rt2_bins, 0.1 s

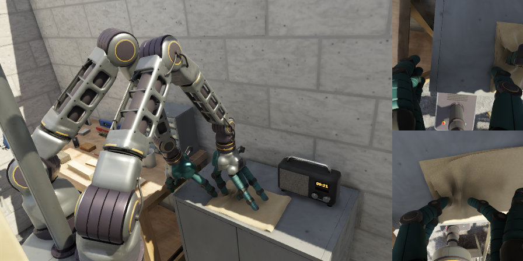R 671 -114 40, 0 -2 -100, -9 -100 2, 57, tips 0 -44 232, 37 157 213, 0 41 234, -37 157 213. L 621 80 26, 35 0 -94, 11 -99 4, 202, tips 0 116 233, 37 -117 235, 0 -117 235, -37 -117 235. Camera -234 -768 935, 67 60 -44, 61 -78 -13

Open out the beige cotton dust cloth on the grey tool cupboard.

0 128 132 128 128 128 128 172 128 128 128 128 129 127 128 128 128 128 128 128 128 130 127 128 128 128 0 128 130 128 128 128 128 128 128 128 128 128 128
